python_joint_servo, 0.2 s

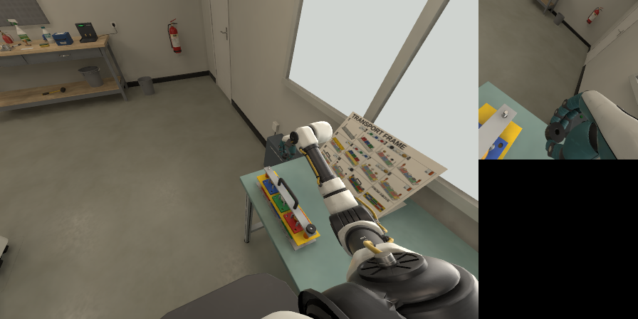R joints 23 36 86 38 -72 -5, 538 -455 987, 1 0 -100, 100 5 1, 23, tips 16 29 124, 24 67 125, 6 67 125, -10 44 55, -22 41 51. Torso joints 453. Base. Head -22 45. Camera 67 -36 1558, 65 -26 -71, -37 -93 0
arm.servo_j([0.396, 0.631, 1.496, 0.667, -1.255, -0.096])
arm.gripper.move(0.023)
arm.move_thumb(0.016, 0.029, 0.124)
arm.move_index(0.024, 0.067, 0.125)
arm.move_middle(0.006, 0.067, 0.125)
arm.move_ring(-0.010, 0.044, 0.055)
arm.move_little(-0.022, 0.041, 0.051)
torso.move(0.453)
base.move(0.000, 0.000, 0.000)
head.move(-0.383, 0.786)

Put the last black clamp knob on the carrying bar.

arm.servo_j([0.440, 0.642, 1.462, 0.828, -1.314, -0.341])
arm.gripper.move(0.008)
arm.move_thumb(0.018, 0.053, 0.116)
arm.move_index(0.022, 0.053, 0.121)
arm.move_middle(0.006, 0.055, 0.121)
arm.move_little(-0.021, 0.041, 0.051)
